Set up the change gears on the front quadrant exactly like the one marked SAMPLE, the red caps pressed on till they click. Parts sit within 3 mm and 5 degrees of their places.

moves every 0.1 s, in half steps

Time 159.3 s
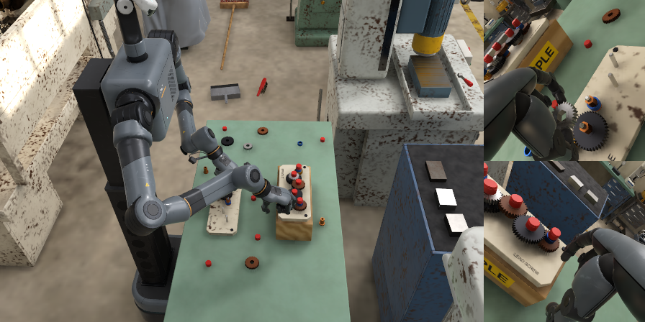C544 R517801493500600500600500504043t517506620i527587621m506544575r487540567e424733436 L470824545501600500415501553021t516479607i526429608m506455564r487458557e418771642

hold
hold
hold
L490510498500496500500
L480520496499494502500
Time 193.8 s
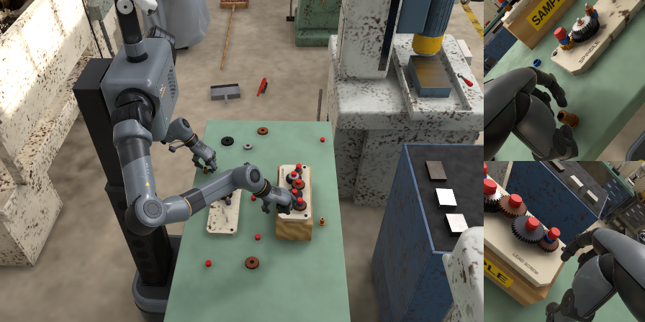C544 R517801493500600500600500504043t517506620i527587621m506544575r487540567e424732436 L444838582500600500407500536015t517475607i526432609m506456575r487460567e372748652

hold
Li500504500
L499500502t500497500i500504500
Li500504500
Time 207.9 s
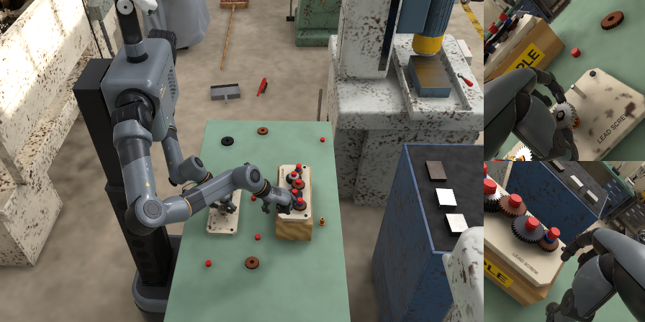C544 R517801493500600500600500504043t517506620i527587621m506544575r487540567e424732436 L465833522502600502404501528021t516479607i526429609m506455563r487458557e403776609

L502522501
L499518502
L499510502
Lt504488497r500499499
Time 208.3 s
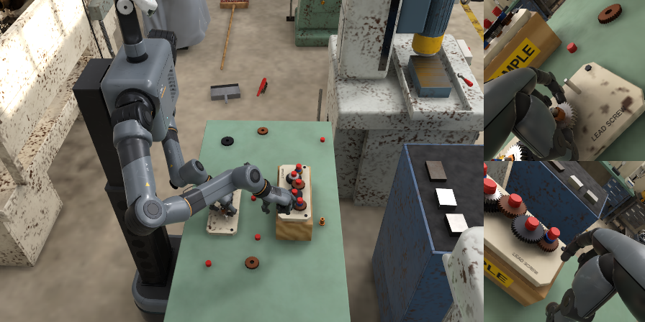C544 R517801493500600500600500504043t517506620i527587621m506544575r487540567e424732436 L465837522502600502404501528021t516479607i526429609m506455563r487458557e404776609

hold
hold
L500500500
Lt501489497i499512496
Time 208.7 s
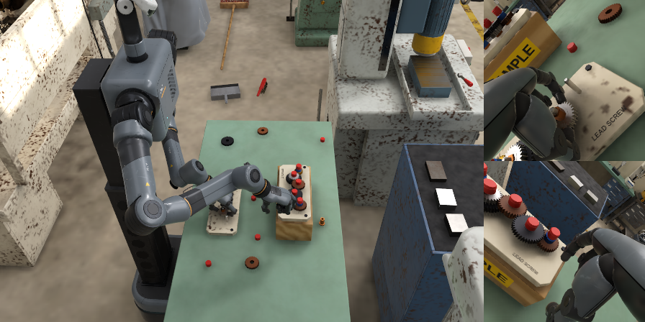C544 R517801493500600500600500504043t517506620i527587621m506544575r487540567e424732436 L465837522502600502404501528021t518479608i526429609m506455563r486457556e404776609

Lt500495499i499505498
Lt500501500i500500501
L500498500i500499500
Lt501502500i500498500
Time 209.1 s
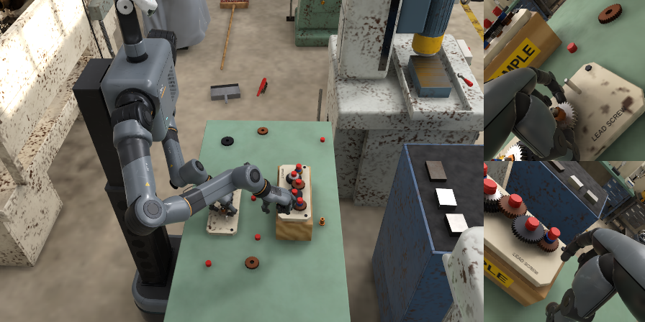C544 R517801493500600500600500504043t517506620i527587621m506544575r487540567e424732436 L465837522502600502404502528023t518480608i526427609m506455563r486457556e404776609

L500496500t500502500
L500494500t500504500i500497500
L500482500t500509505i501491505m500501505r500502504
L499464502t500507505i501492505m500502507r500503506e499500502
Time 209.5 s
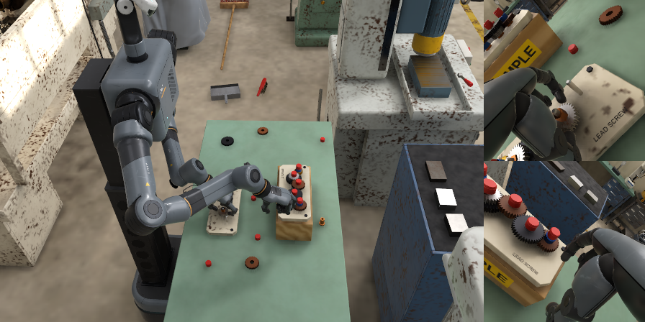C544 R517801493500600500600500504043t517506620i527587621m506544575r487540567e424732436 L465835522502600502404501528029t518485609i527423610m506456564r486457557e404776609

L501444507502498501500m500502508r500502507e495500507
L506430518500496500500t499501501i500499501m500500506r500501506
L514438545500494500500m500499504r500500505
L526460578500494500500m500499503
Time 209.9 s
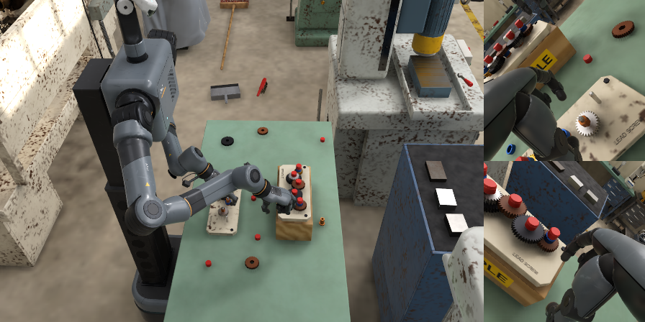C544 R517801493500600500600500504043t517506620i527587621m506544575r487540567e424732436 L466822526502600501403501525036t517490613i527418614m506457573r487460565e401776612

L534480599500492500500
L536492609502492501500
L536498609502492501500e490486570
L535500606500492500500e492482570
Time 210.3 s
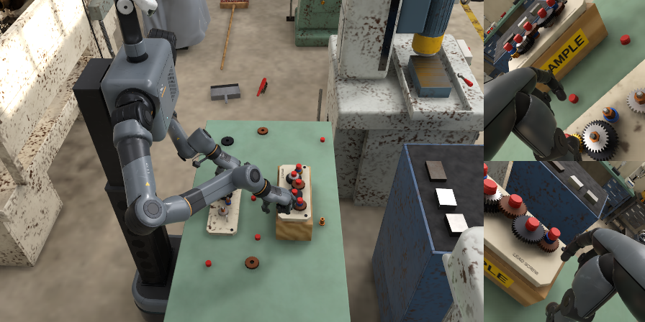C544 R517801493500600500600500504043t517506620i527587621m506544575r487540567e424732436 L474819549501600501402501520036t517489613i527418614m506457575r487460566e398773627

L535502606500492500500e491480568
L534502605500490500500e491476563
L534502605500490500500
L534500604500492500500
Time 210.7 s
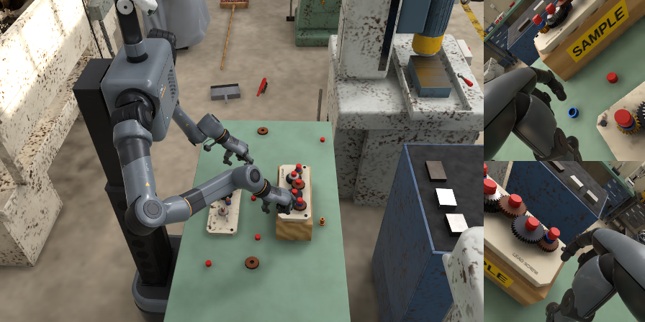C544 R517801493500600500600500504043t517506620i527587621m506544575r487540567e424732436 L481820571501600501401501513036t517489613i527418614m506457575r487460566e396768641

L534500605500492500500
L533500607500492500500
L533500607503492499500e498464556
L535498606503492499500
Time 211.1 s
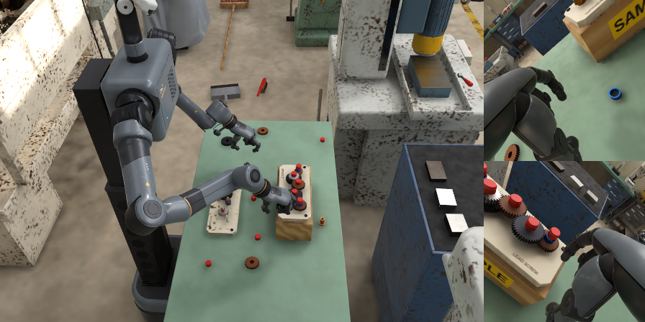C544 R517801493500600500600500504043t517506620i527587621m506544575r487540567e424732436 L488819595501600501400501508036t517489613i527418614m506457575r487460566e394761653

L537500607500490500500
L538500605500490500500
L535500606500492500500
L535498606500492500500e511460541
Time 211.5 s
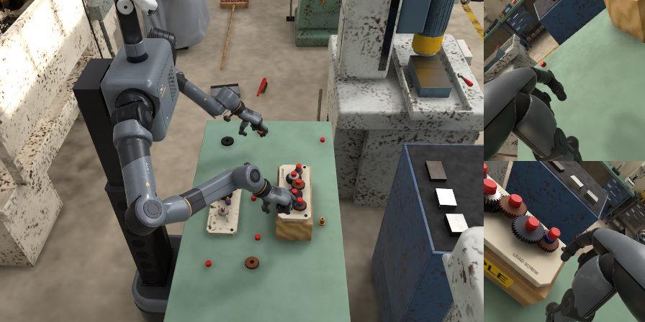C544 R517801493500600500600500504043t517506620i527587621m506544575r487540567e424732436 L496819617501600501400501501036t517489613i527418614m506457575r487460566e395753662

L535500606500492500500e514462539
L534504605500492500500e515466532
L530514593500492500500e515478521
L525526574501492498500e513492510
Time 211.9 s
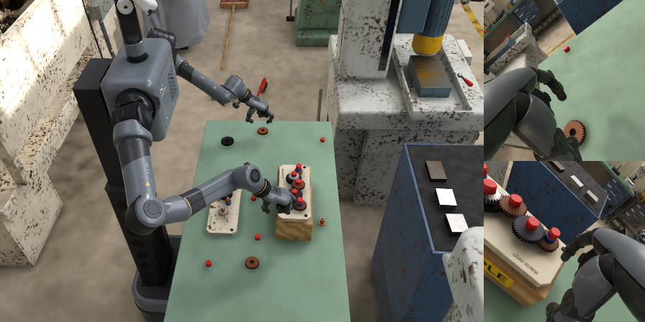C544 R517801493500600500600500504043t517506620i527587621m506544575r487540567e424732436 L503821639500600500400500496036t517489613i527418614m506457575r487460566e398746670

L515532546e510506498
L507532520502496501500
L501522507
hold
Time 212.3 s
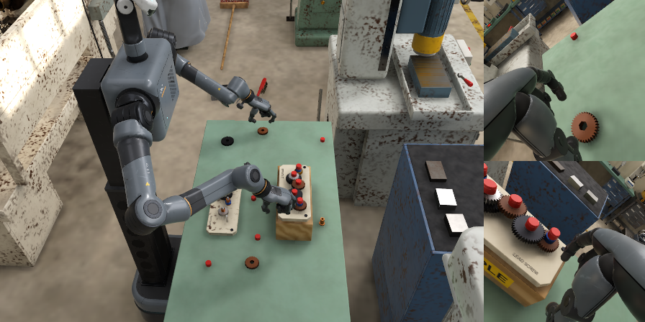C544 R517801493500600500600500504043t517506620i527587621m506544575r487540567e424732436 L505827646500600501400500492036t517489613i527418614m506457575r487460566e400748669

hold
L499518497
L501538498
L503554499
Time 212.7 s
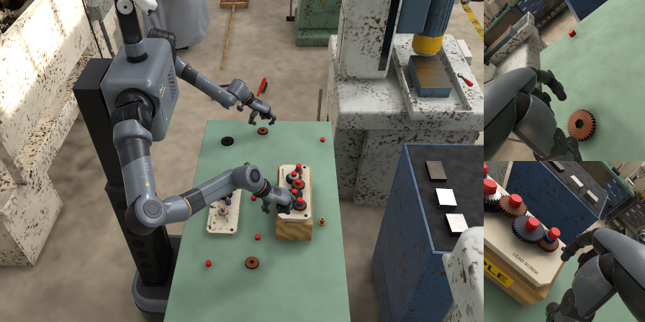C544 R517801493500600500600500504043t517506620i527587621m506544575r487540567e424732436 L505831646500600501400500492036t517489613i527418614m506457575r487460566e401750667

L503560499
L501550498
L500534500
L500516500
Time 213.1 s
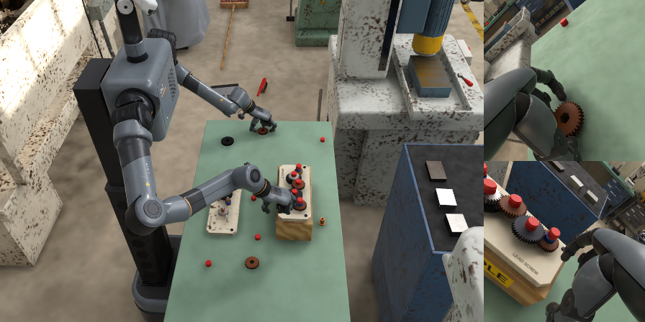C544 R517801493500600500600500504043t517506620i527587621m506544575r487540567e424732436 L506841646500600501400500493035t517489612i527419614m506457575r487460566e402755662

L497512501500500500500t500500501i500499501
hold
hold
L497512503t501495496i500505496
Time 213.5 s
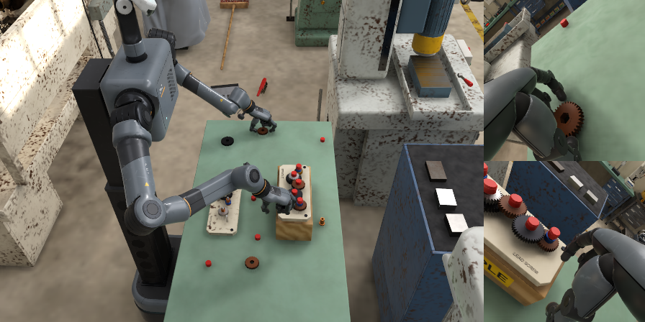C544 R517801493500600500600500504043t517506620i527587621m506544575r487540567e424732436 L506841646501600501400501493035t517489612i527419614m506457575r487460566e402755662

Li500505495
Lt500495496
Lt500500501i500499500
L499502502t500497501i500504501m500500499r500500499
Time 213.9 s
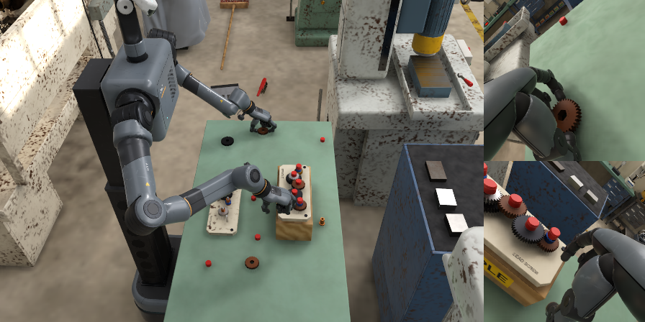C544 R517801493500600500600500504043t517506620i527587621m506544575r487540567e424732436 L506842646500600501400500493029t518485608i527422609m506457575r487460566e402756662

Lt500492501i499508500m500500497r500500497
Lt500489499i499512498
Lm500500497r500500497
L499502502t501489498i499510497m500500497r500500497
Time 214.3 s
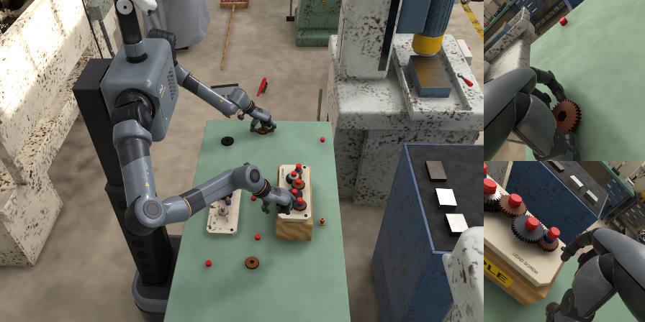C544 R517801493500600500600500504043t517506620i527587621m506544575r487540567e424732436 L506842646500600501400501493027t517484609i527424610m506457572r487460563e402756662

L499496502m500500497
L499482502m500500497r500500497
L498462499m500500497r500500497
L496438490
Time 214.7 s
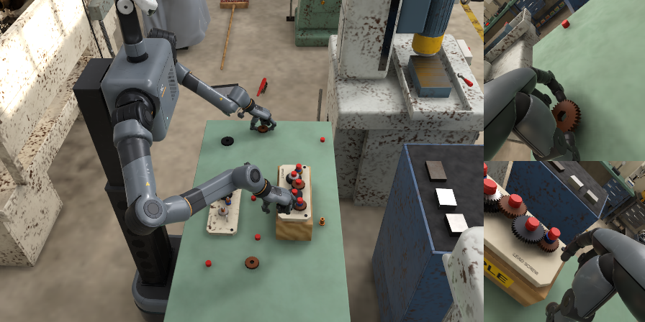C544 R517801493500600500600500504043t517506620i527587621m506544575r487540567e424732436 L506838646500600501400500493027t516484609i527424610m506456568r487460560e401754664

L492424473m500500497r500499498
L485432444500502500500e486482513
L475448420
L471468405500502500500m500499498r500499499
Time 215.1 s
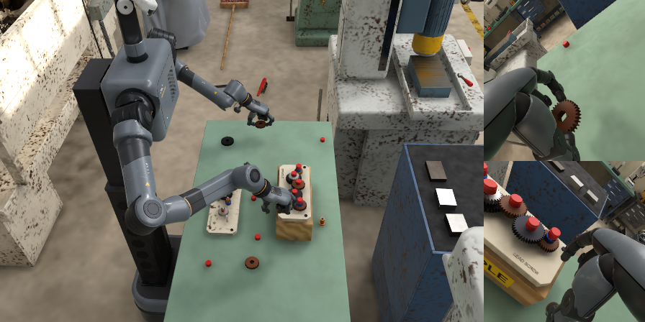C544 R517801493500600500600500504043t517506620i527587621m506544575r487540567e424732436 L502824635501600501400501493027t516484609i527424610m506456565r487459558e397751666

L469484398
L470490396
L470492396499502502500e496534459
L468492395e497532460
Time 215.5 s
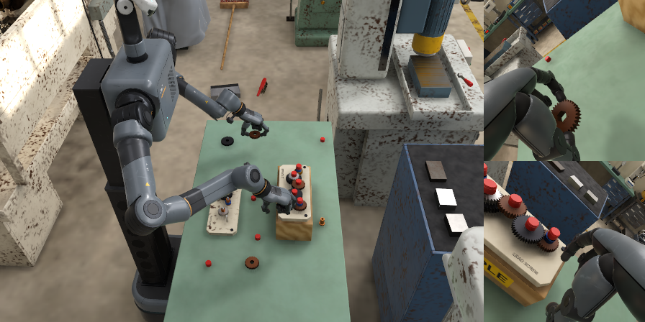C544 R517801493500600500600500504043t517506620i527587621m506544575r487540567e424732436 L496821613501600501400501494028t516483609i527424610m506455564r487458557e395758657

L466492395500502500500e498532454
L468492397500502500500e498534449
L468492397e501532446
L468492397e502532444
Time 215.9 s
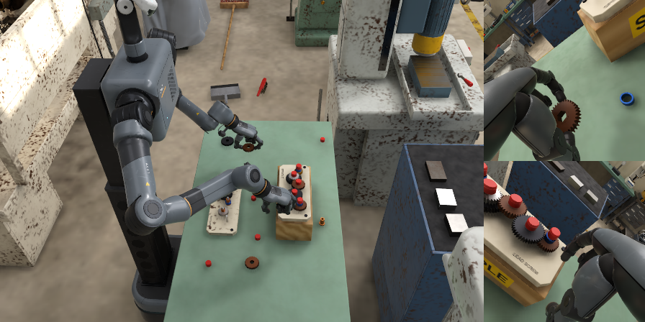C544 R517801493500600500600500504043t517506620i527587621m506544575r487540567e424732436 L489819590501600501400501495028t516483609i527424610m506455564r487458557e394765646

L468492397500502500500
L469494398
L469494398497502501500
L468492397497502501500
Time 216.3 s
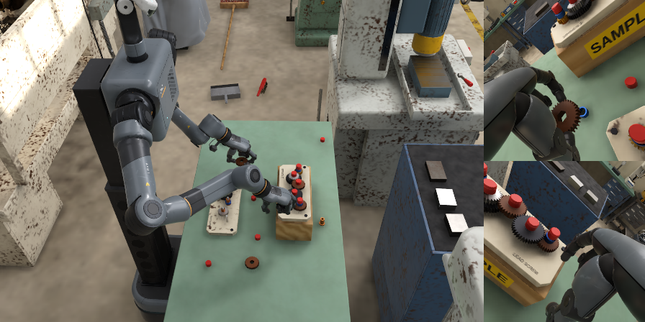C544 R517801493500600500600500504043t517506620i527587621m506544575r487540567e424732436 L482818568501600501400501496028t516483609i527424610m506455564r487458557e395771632

L468492397e514518436
L468494397500502500500e533518449
L470500402e543516455
L475514420499502502500e530512456
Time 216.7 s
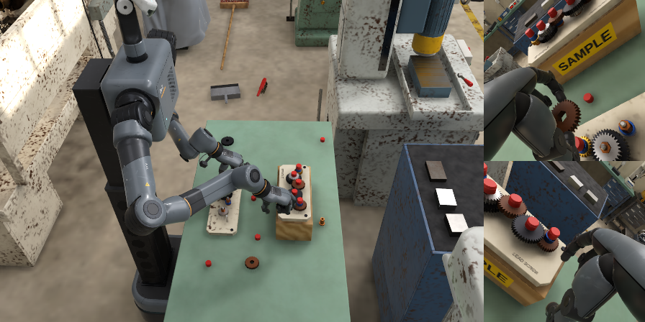C544 R517801493500600500600500504043t517506620i527587621m506544575r487540567e424732436 L475816546501600501400501497028t516483609i527424610m506455564r487458557e401775620

L481526438e515506461
L488530462
L495528485498502499500t503490498r500499499
L499518497
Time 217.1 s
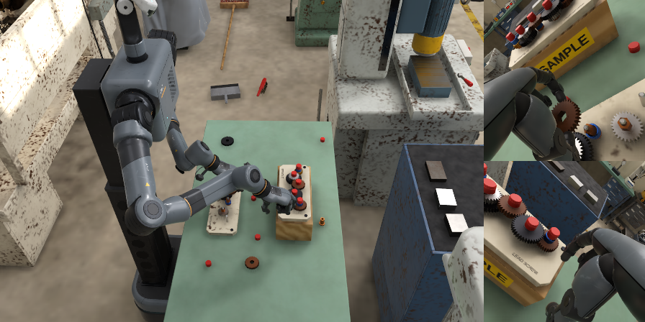C544 R517801493500600500600500504043t517506620i527587621m506544575r487540567e424732436 L472822537500600501400500498028t516483609i527424610m506455564r486458557e403776615

hold
hold
hold
L491510492501500498500
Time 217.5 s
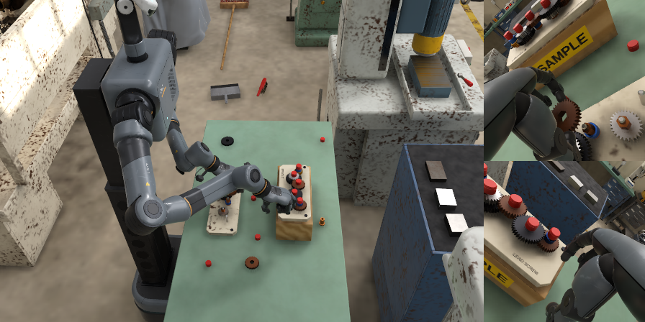C544 R517801493500600500600500504043t517506620i527587621m506544575r487540567e424732436 L472823537501600500400501499028t517484609i527424610m506455564r486457556e403776615

L481520483
L482528486503500499500
L489532491
L495530496
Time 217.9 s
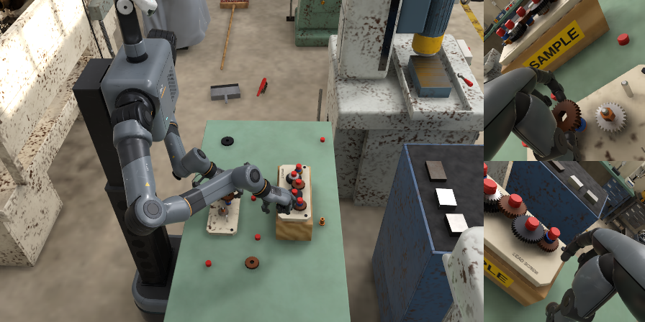C544 R517801493500600500600500504043t517506620i527587621m506544575r487540567e424732436 L469829534501600502400501498028t517484609i527424610m506455564r486457556e403776613

L499524497
L500512500
hold
hold
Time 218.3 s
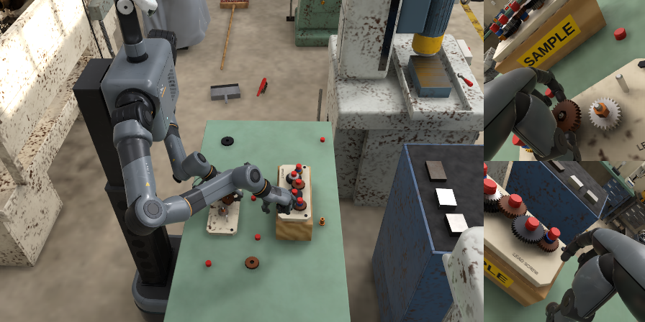C544 R517801493500600500600500504043t517506620i527587621m506544575r487540567e424732436 L469832534501600502400501498028t517484609i527424610m506455564r486457556e404776613

L500508500
L500514500
L500510500
hold
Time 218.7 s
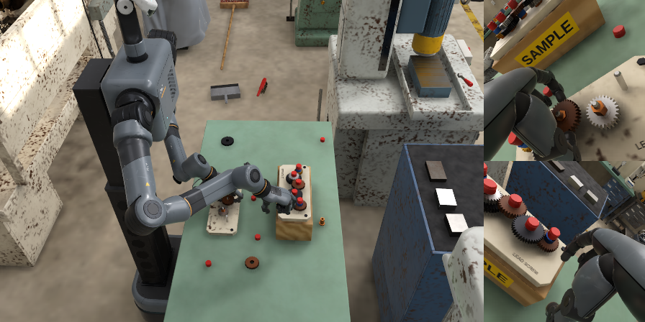C544 R517801493500600500600500504043t517506620i527587621m506544575r487540567e424732436 L469834534502600501400502498028t517484609i527424610m506455564r486457556e404776613

L499502502
hold
Lt501492499i499508498
Lt501497500i500503500
L500500500t500501501i500500501
L500498500t500501502i500499502
L500498500t500502503i500498503
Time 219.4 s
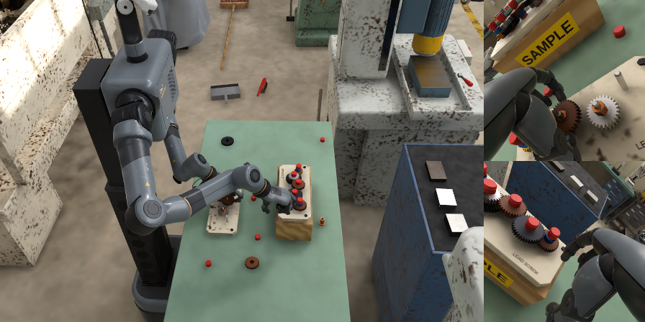C544 R517801493500600500600500504043t517506620i527587621m506544575r487540567e424732436 L469833534501600501400501498031t517486610i527422612m506455564r486457556e404776613

L500496500t500501503i500499503
L500490500
L500476500i500500501m500500501
L502460501t500501500i500499500m500501505r500502504
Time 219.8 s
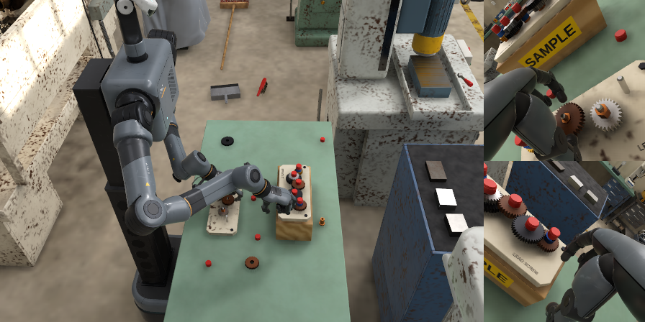C544 R517801493500600500600500504043t517506620i527587621m506544575r487540567e424732436 L469830534501600501400501499032t517486613i527421614m506455564r486457556e403776613

L509440508t500502500i500498500m500500506r500501505
L523428518i500498500m500500506r500501505e503500508
L546440539t500502500i500498500m500500506r500501505e516502520
L568464559r500501505e538504538
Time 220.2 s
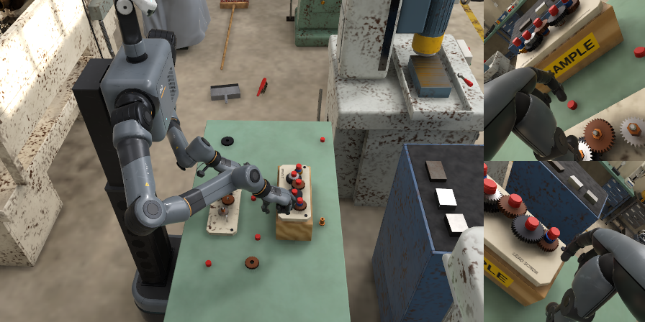C544 R517801493500600500600500504043t517506620i527587621m506544575r487540567e424732436 L476817540501600501400501499035t517489612i527419614m506456572r487459563e404776615

L579486570m500500504r500501504e552502550
L582494572e537498540
L582498572r500500501e522498529
L581500571r500500501e523496527
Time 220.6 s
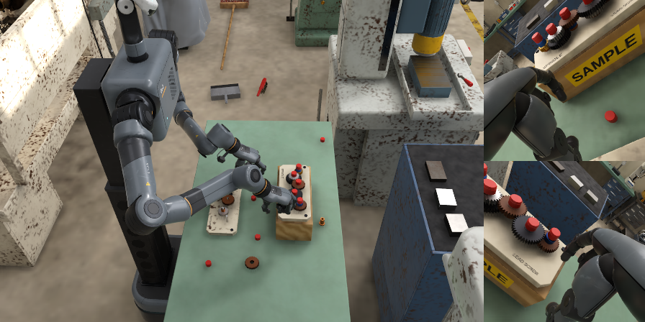C544 R517801493500600500600500504043t517506620i527587621m506544575r487540567e424732436 L494816555501600501400501499036t517489612i527418614m506456575r487459566e412776624

L581500571e531496530
L581498571e534494532
L582498574e537492531
L582498574e538490529
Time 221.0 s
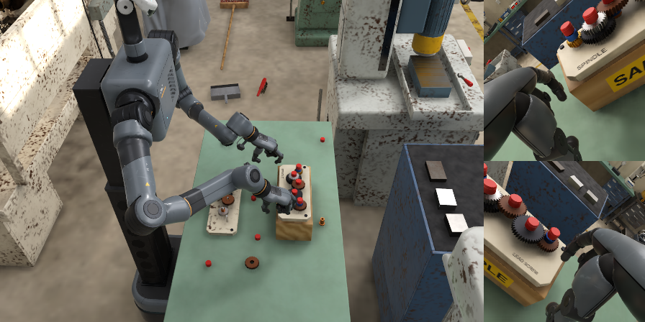C544 R517801493500600500600500504043t517506620i527587621m506544575r487540567e424732436 L511816571501600501400501499036t517489612i527418614m506456575r487460567e419775630

L580500573500498500500e538490527
L580500573e541488526
L581498571e544486525
L580498568
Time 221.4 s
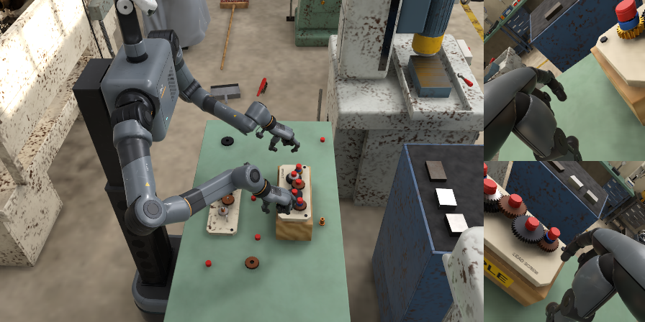C544 R517801493500600500600500504043t517506620i527587621m506544575r487540567e424732436 L529816587501600501400501498036t517489612i527418614m506456575r487460567e428772636

L581498571
L580498573
L579498575498500499500
L578498572
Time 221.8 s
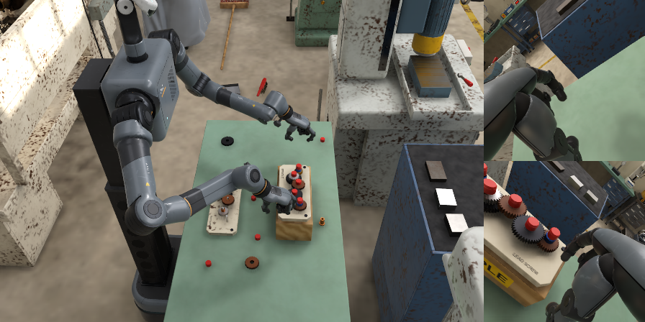C544 R517801493500600500600500504043t517506620i527587621m506544575r487540567e424732436 L546816602500600501400500498036t517489612i527418614m506456575r487460567e439768640

L579498570
L581500571
L581502571
L576508567
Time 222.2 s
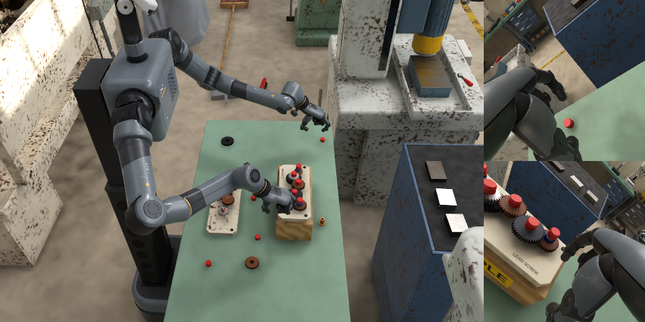C544 R517801493500600500600500504043t517506620i527587621m506544575r487540567e424732436 L564816618500600500400500498036t517489612i527418614m506456575r487460567e451762641

L565520556
L549530543
L527534524
L509528508
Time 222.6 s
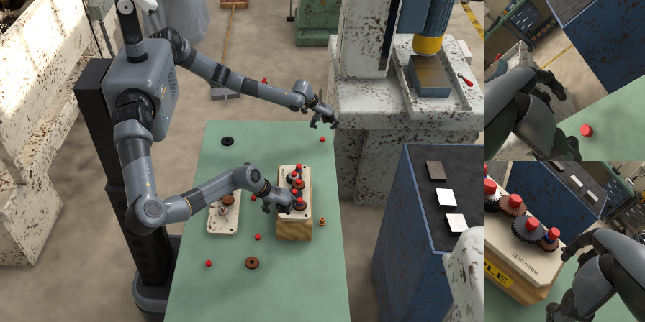C544 R517801493500600500600500504043t517506620i527587621m506544575r487540567e424732436 L573822626500600500400500498036t517489612i527418614m506456575r487460567e460757638

L500518500
hold
hold
hold
hold
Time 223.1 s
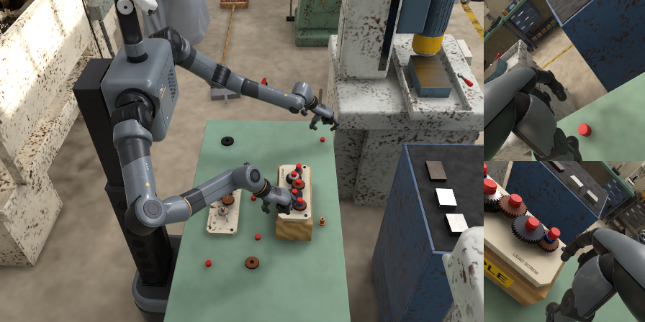C544 R517801493500600500600500504043t517506620i527587621m506544575r487540567e424732436 L573823625501600500400501498036t517489612i527418614m506456575r487460567e461757637

hold
Lt500501501i500499501m500500501
Lt500505505i500493506m500499511
Lt500513510i501484510m500485534
Lt500518509i502479508m500463546
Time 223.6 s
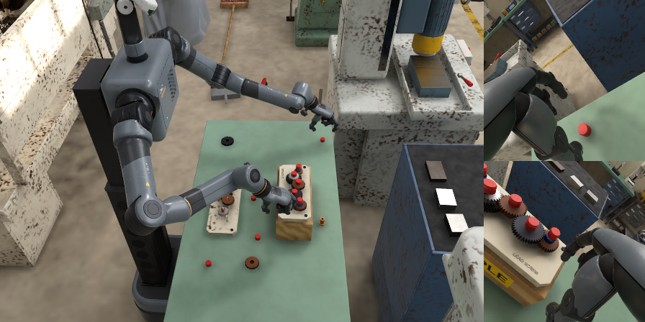C544 R517801493500600500600500504043t517506620i527587621m506544575r487540567e424732436 L573823625501600501400501498053t517498620i528406623m506451598r487460567e461757637

Lt500518504i501484503m500442537
Lm500455517
Lm500473502
Lm500488499
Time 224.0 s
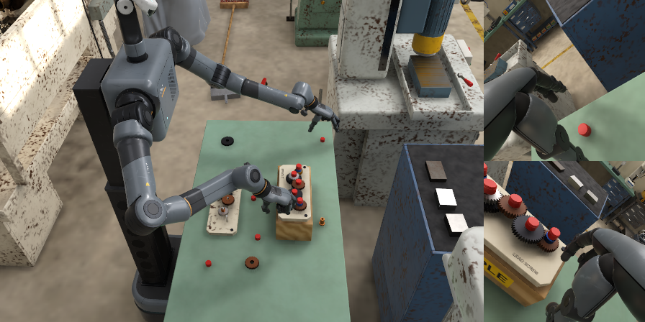C544 R517801493500600500600500504043t517506620i527587621m506544575r487540567e424732436 L573823625501600501400501498096t517512622i529394624m506398625r487460567e461757637

Lt500501500
hold
hold
L500506500t500499500i500504501m500501500
